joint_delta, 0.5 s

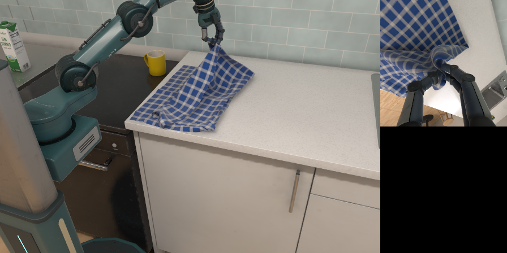R joints 7 34 49 27 2 86 -3, 568 -330 256, 25 -17 -95, 75 -60 30, 0, tips 0 -7 121, 10 2 123, -10 2 123. Torso joints 694. Camera -503 -665 699, 75 31 -58, 36 -93 -4

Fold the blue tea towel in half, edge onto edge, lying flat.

R450495522506502472342500t500525483i500479487m500480487
